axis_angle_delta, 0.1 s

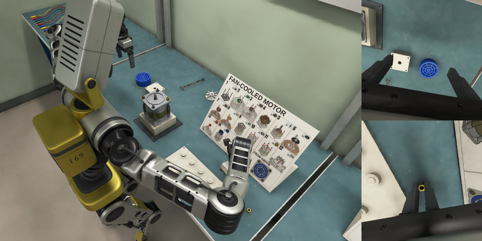R 381 -379 17, 0 0 -100, 99 -13 0, 12. L 352 334 226, 0 -1 -100, 0 100 -1, 110. Base. Camera -79 -614 863, 43 53 -73, 77 -64 0

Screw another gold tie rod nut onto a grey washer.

right position: 0.0 1.4 2.6; rotation: 0.01 -0.02 1.00 3.9; gripper: 0.7
left position: 0.0 0.0 0.0
base: 0.0 0.0 0.0
